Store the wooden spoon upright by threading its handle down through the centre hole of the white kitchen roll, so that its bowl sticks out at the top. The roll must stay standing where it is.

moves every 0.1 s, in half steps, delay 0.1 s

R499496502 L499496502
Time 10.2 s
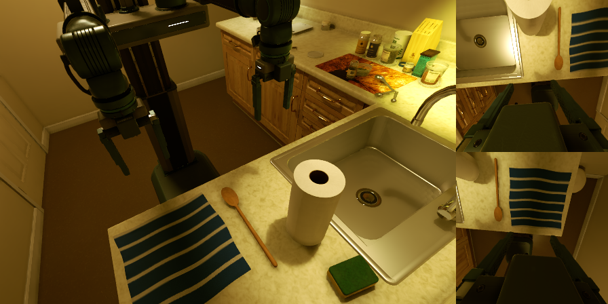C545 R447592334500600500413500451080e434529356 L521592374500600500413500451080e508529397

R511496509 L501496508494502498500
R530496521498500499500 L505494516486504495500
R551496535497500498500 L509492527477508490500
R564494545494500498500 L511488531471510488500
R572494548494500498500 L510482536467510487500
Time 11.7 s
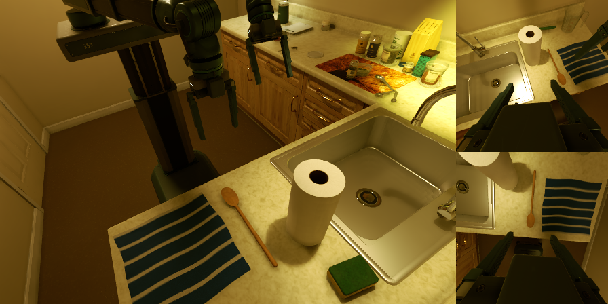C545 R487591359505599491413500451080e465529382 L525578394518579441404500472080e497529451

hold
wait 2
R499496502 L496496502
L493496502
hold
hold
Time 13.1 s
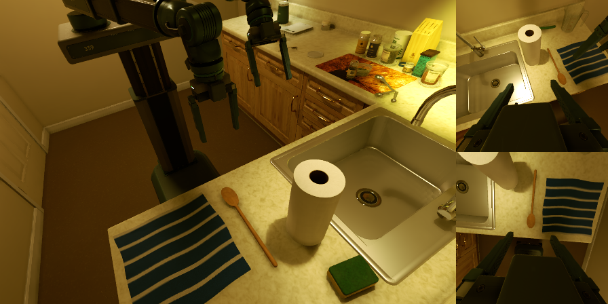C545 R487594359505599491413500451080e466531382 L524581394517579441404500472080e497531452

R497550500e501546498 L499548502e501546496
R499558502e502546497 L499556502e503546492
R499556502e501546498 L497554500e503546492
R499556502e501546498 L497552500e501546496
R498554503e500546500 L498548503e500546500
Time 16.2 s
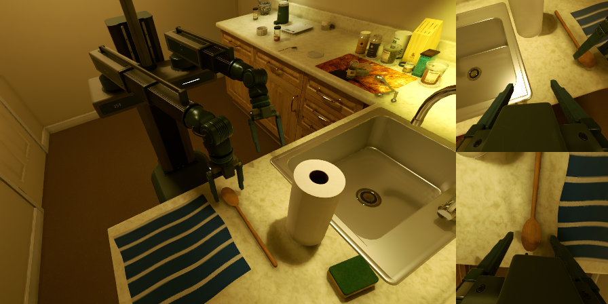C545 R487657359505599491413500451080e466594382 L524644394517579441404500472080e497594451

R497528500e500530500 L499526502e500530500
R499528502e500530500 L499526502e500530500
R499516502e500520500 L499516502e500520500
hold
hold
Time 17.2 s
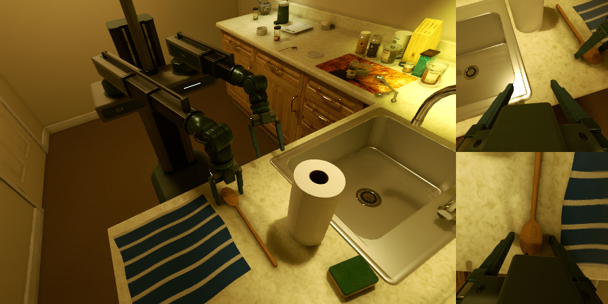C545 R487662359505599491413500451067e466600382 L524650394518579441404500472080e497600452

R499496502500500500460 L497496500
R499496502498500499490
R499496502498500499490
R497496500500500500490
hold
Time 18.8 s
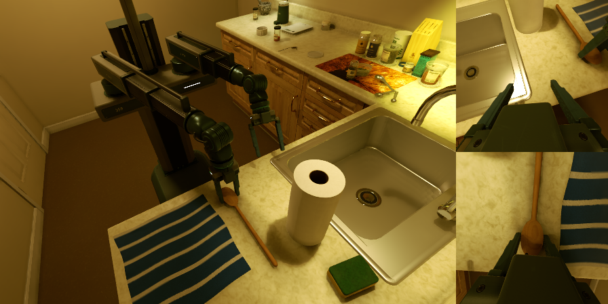C545 R487661359505599491413500451047e466599382 L524648394518579441404500472080e497599451

R499460502e500464500 L499460502e500464500
R499450502e500458500 L499450502e499458502
R497444500e499454502 L499444502e499454504
R497436500e498454503 L497438500e497454508
R497438500e499454502 L497438500e498454506
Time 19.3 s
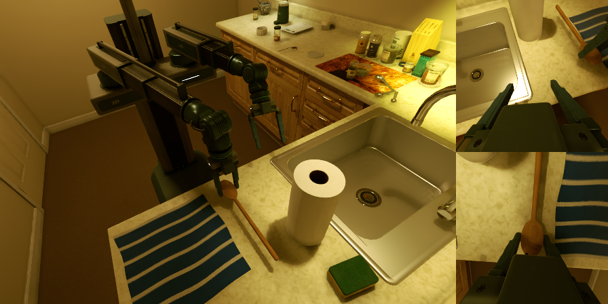C545 R487651359505599491413500451047e465590382 L524638394518578440404500472080e497590452

R499438502e499454502 L498440503e498454503
R499436502e500454500 L499440502e500454503
R499436502e500454500 L499442502e500454500
R499438502e500454500 L499444502e500454500
R499438502e500454500 L499444502e500454500
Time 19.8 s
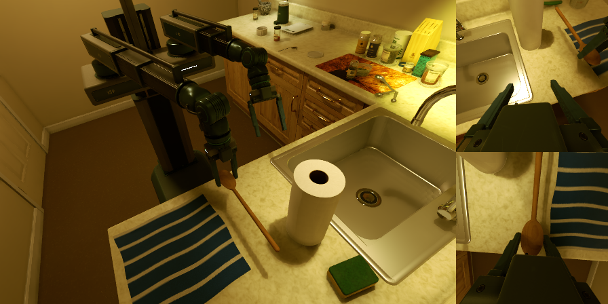C545 R487638359505599490413500451047e465577382 L524625394518578439404500472080e497577452

R499438502e500454500 L497444500e500454500
R499438502e500454500 L497442500e500454500
R499438502e500454500 L499442502e500454500
R499438502e500454500 L499442502e500454500
R497438500e500454500 L499442502e500454500
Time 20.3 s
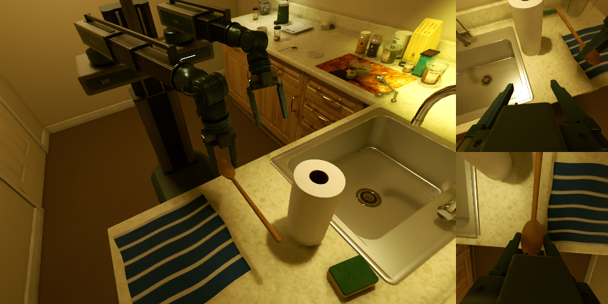C545 R487626359505599490413500451047e465565382 L524612394518578440404500472080e497565452

R497436500e499454502 L497440500e499454502
R497436500e499454502 L499442502e499454502
R499438502e500454500 L498444503e500454500
R499436502e500454500 L499442502e500454500
R499436502e499454502 L497442500e499454502
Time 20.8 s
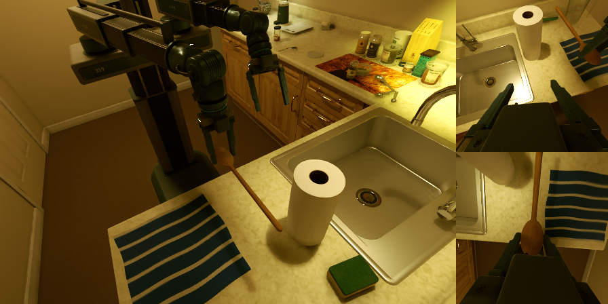C545 R487613359505599490413500451047e465552382 L524600394518578440404500472080e497552452

R498438503e499454502 L497442500e500454500
R498436503e499454502 L498442503e500454500
R499438502e500454500 L499444502e500454500
R499438502e500454500 L499444502e500454500
R497440500e501454498 L499446502e501454498
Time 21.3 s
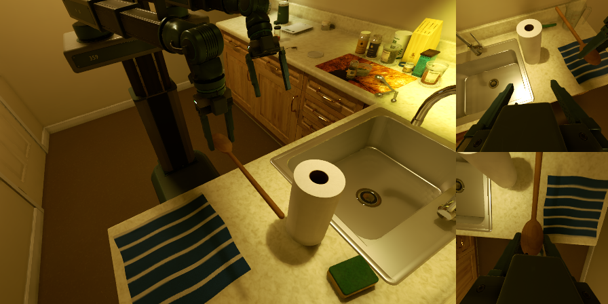C545 R487601359505599490413500451047e465540382 L524587394518578440404500472080e497540452

R497446500e500454497 L498450503e501454496
R497456500e501460496 L496460502e502460494
R499468502e501472498 L497472500e501472496
R499484502e500488500 L499484502500500500500e501488498
L499492502
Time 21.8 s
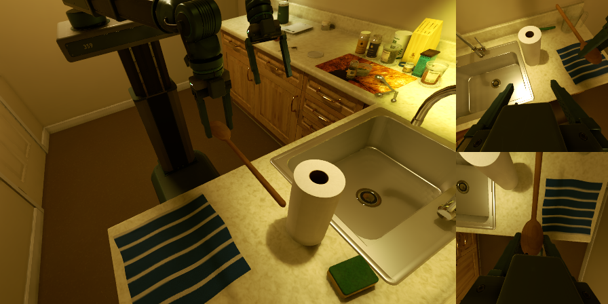C545 R487591359505599491413500451047e465529382 L524578394517579441404500472080e497529451

hold
hold
R497496508506506495500
R497496513513514490500
R501494516520522488500
R504492518523524487500
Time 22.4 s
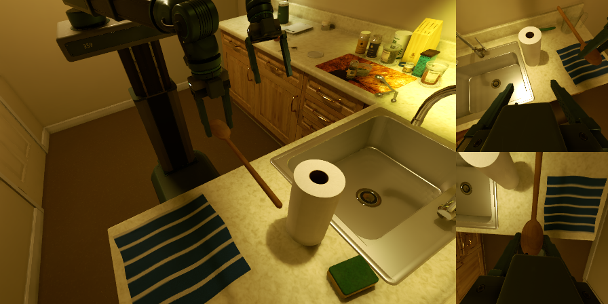C545 R487591360508600495411505455047e464528380 L524578394518579441404500472080e497528452

R506490518524524486500
R509488517525526484500
R512484517525526484500
R515482517525526484500
R517478514525526484500
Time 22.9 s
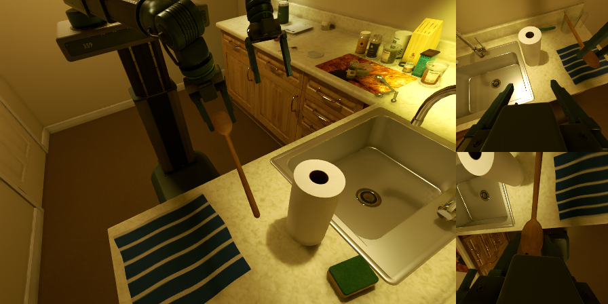C545 R489589364521597514405523480047e459528374 L524578394517579441404500472080e497528452

R521476512525524484500
R521472509525524484500
R522470507525526484500
R523468506525526484500
R526466502525526484500
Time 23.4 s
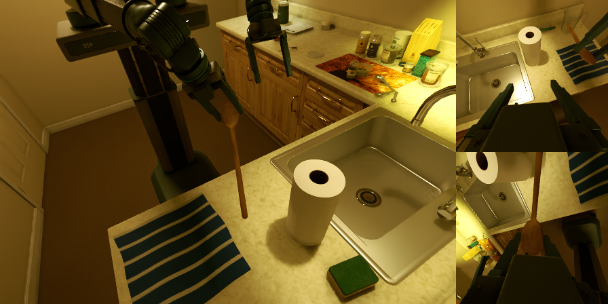C545 R495584366538588528408538509047e454528368 L524578394517579441404500472080e497528452

R528462499524526483500
R528460497524526483500
R529458495525526484500
R528458494525524484500
R529456489525524484500
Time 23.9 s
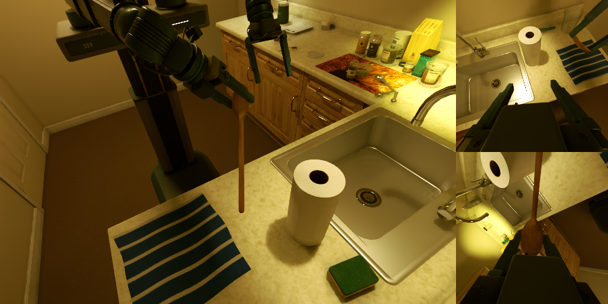C545 R503575366557574535419544539047e451528363 L524578394518579441404500472080e497528452

R528454487525526484500
R529454482525526484500
R529452479524526483500
R527452478524526483500
R528450477525526484500
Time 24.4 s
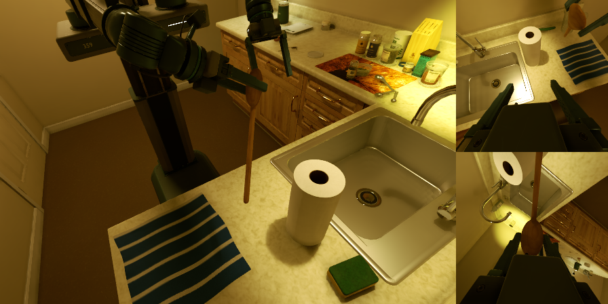C545 R511564361574557535437542565047e449528360 L524578394518579441404500472080e497528452

R527450472525526484500
R526450470525526484500
R523452467525526484500
R523452464525526484500
R521452463524526483500
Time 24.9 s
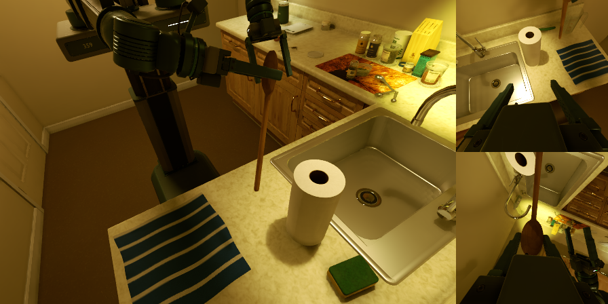C545 R518553354588539527459531586047e448528357 L524578394518579441404500472080e497528452

R521452460524526483500
R518454458525526484500
R519454456525526484500
R523456454525526484500
R534458453524526483500
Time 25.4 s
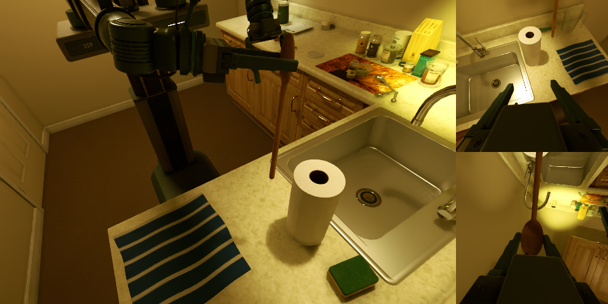C545 R524542343597522513484514598047e448528355 L524578394518579441404500472080e497528452

R556466455518522486500
R578474459515516491500
R579484473509508495500
R565492485
R534494496
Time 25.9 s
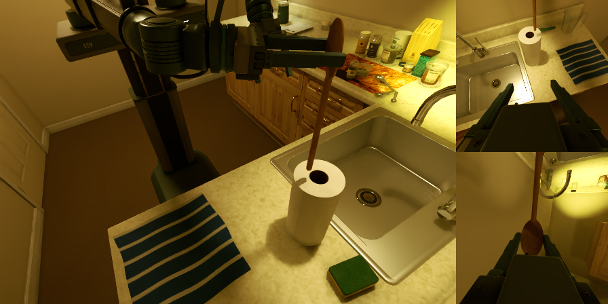C545 R540536332599511500501499600047e461528352 L524578394518579441404500472080e497528452

R509494502
hold
hold
R499496502
hold
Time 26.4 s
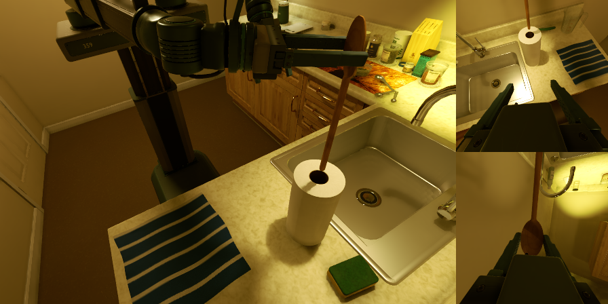C545 R544536331599511499501499600047e465528351 L524578394518579441404500472080e497528452

R499498502 L499498502
R496504502e500510500 L499504502e501510498
R496514502e500518500 L499514502e501518498
R497524500e501528498 L499526502e501528498
R499532502e501538498 L496534502e500538500
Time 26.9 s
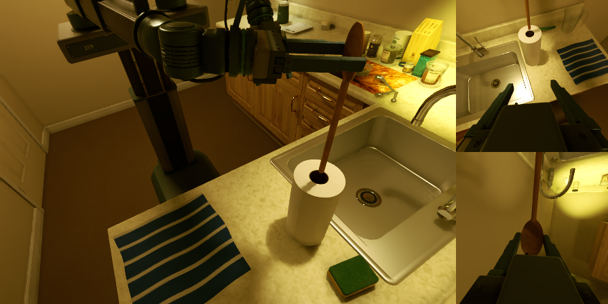C545 R544538331599511499501499600047e465530351 L524580394518579441404500472080e497530452

R499540502e501542498 L496542502e501542496
R498548503e503546500 L499550502e502546494
R498554503e503546500 L499556502e505546491
R499552502e501546498 L499554502e503546492
R499546502e501546498 L499550502e500546497
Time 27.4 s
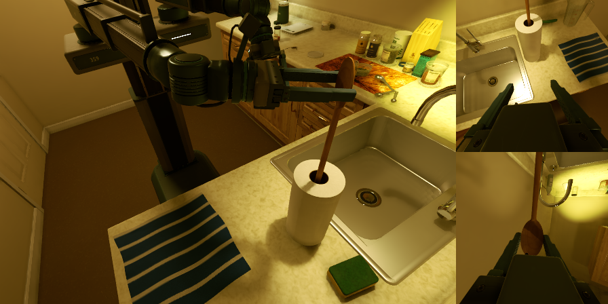C545 R544551331599512499501499600047e466541351 L524593394517580442404500472080e497541451

R496546502e501546498 L499550502e501546498
R496546502e500546500 L498550503e501546498
R497546500e501546498 L498550503e501546498
R499546502e501546498 L499548502e501546498
R499546502e501546498 L499548502e501546498
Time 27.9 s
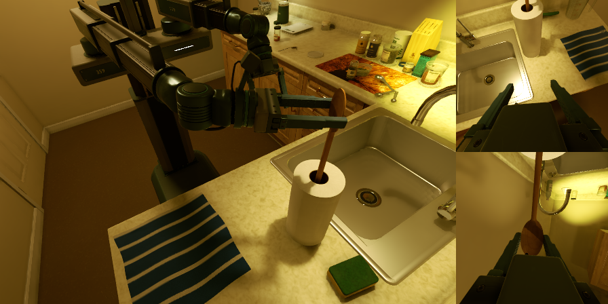C545 R544563331599512499501499600047e466554351 L524605394517580442404500472080e497554451

R498544503e500546500 L499548502e501546498
R498548503e500546500 L499552502e501546496
R499548502e501546498 L499552502e501546496
R499546502e501546498 L497550500e500546497
R499546502e501546498 L497550500e500546497
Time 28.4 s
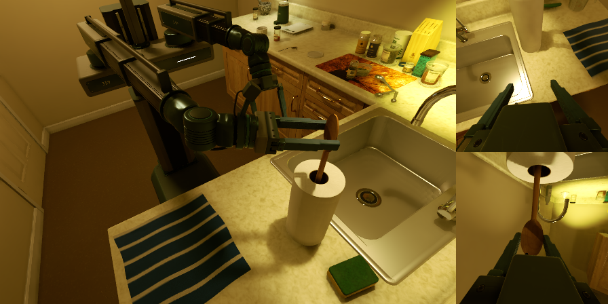C545 R544576331599513499501499600047e466566351 L524618394517580442404500472080e497566451

R498544503e500546500 L499548502e501546498
R499548502e501546498 L499552502e501546498
R499546502e501546498 L498550503e501546498
R497546500e501546498 L499548502e501546498
R496546502e500546500 L499550502e501546498
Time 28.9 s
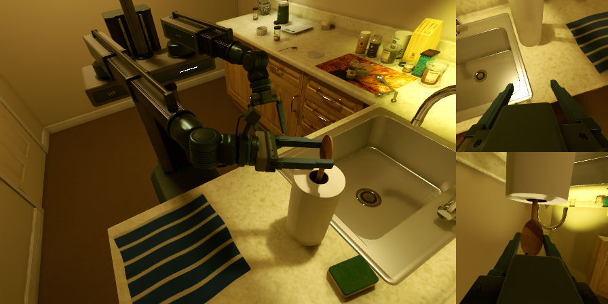C545 R544588331599513499501499600047e466579351 L524630394517580442404500472080e497579451

R497544500e500546500 L499548502e501546498
R499538502e500546500 L499542502e499546502
R499528502e500542500 L499532502e498542506
R498518503e500528500 L499520502e499528502
R499506502e500512500 L496508502e500512500
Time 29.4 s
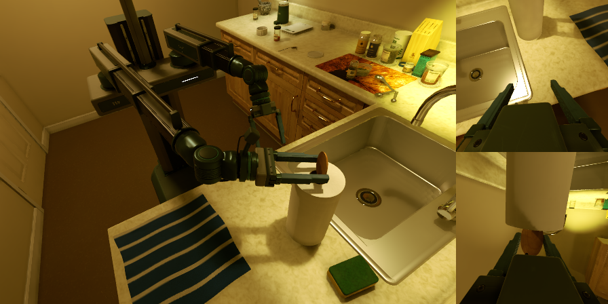C545 R544599331599511499501499600047e466591351 L524641394518579441404500472080e497591451

hold
hold
R498494503500500500533 L499496502
R496496502
hold
hold
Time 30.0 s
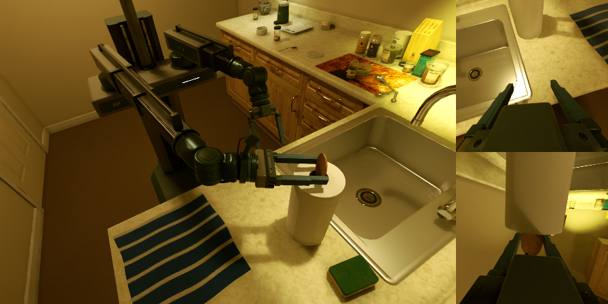C545 R544600331599511499501499600054e466592351 L524642394518579441404500472080e497592452

hold
hold
hold
R483496502
R458496502
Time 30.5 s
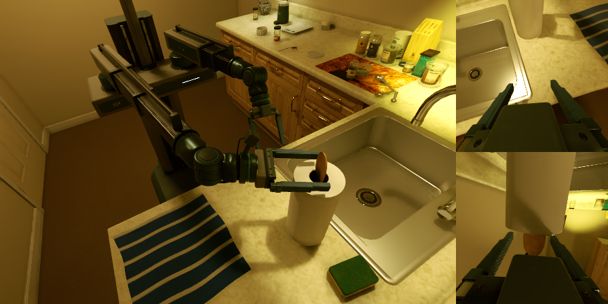C545 R544600331599511499501499600080e465592351 L524642394518579441404500472080e497592452

R429494503
R411494504
R414496504
R429496503
R456496504
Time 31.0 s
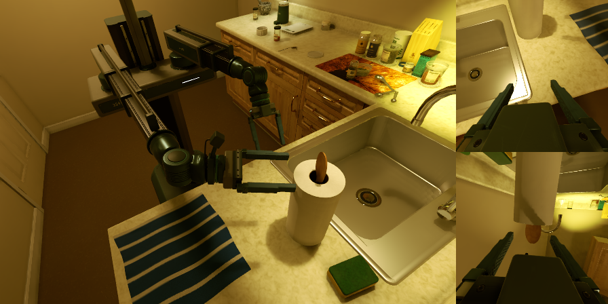C545 R525600331599511499501499600080e450592352 L524642394518579441404500472080e497592452

R480496502
hold
hold
L499496502
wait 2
R498494503
hold
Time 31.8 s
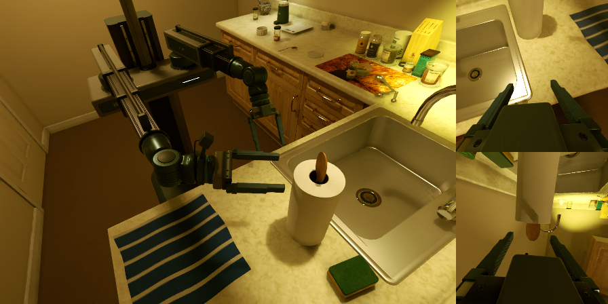C545 R522600331599511499501499600080e445592352 L524642394518579441404500472080e497592452

hold
hold
hold
hold
hold
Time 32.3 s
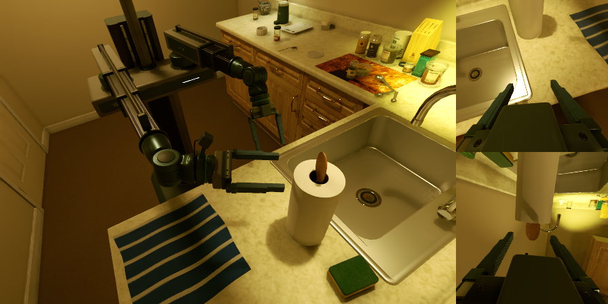C545 R521599331599511499501499600080e445592353 L524642394518579441404500472080e497592452

hold
hold
hold
hold
hold
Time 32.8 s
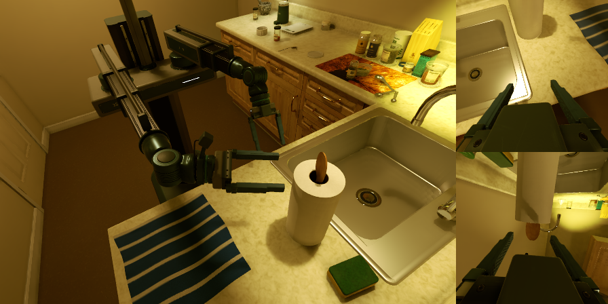C545 R521599331599511499501499600080e445592353 L524642394518579441404500472080e497592452

done
